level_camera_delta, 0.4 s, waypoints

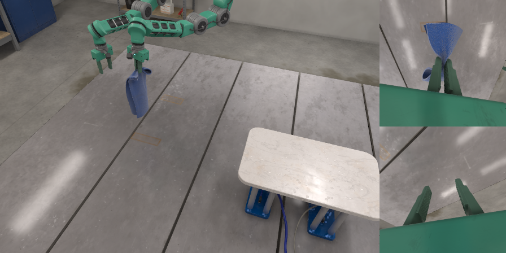R -469 888 1419, 0 100 0, -61 0 -79, 56. L -258 824 1295, -8 99 -7, -79 -2 61, 8. Base. Camera 1224, 1 68 73, 100 -2 0

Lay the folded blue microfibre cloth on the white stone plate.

R499500500500500500500 L500499500500501500496 B474618443
